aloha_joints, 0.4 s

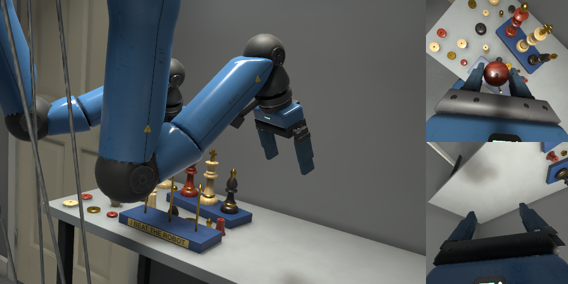R joints 26 -10 144 0 -107 4, 376 -360 280, 41 -20 -89, 49 87 3, 94. L joints -38 12 105 -25 -102 -127, 502 3 219, 43 19 -88, 41 -91 0, 55. Torso joints 784. Base. Camera -459 -596 467, 88 43 -19, 46 -88 10
[-0.661, 0.218, 1.838, -0.439, -1.788, -2.210, 0.58, 0.449, -0.178, 2.521, -0.001, -1.866, 0.070, 1.00, 0.784, 0.000, 0.000, 0.000]

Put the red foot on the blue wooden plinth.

[-0.661, 0.218, 1.838, -0.440, -1.789, -2.210, 0.48, 0.449, -0.179, 2.521, -0.001, -1.866, 0.070, 1.00, 0.784, -0.001, 0.038, -0.183]
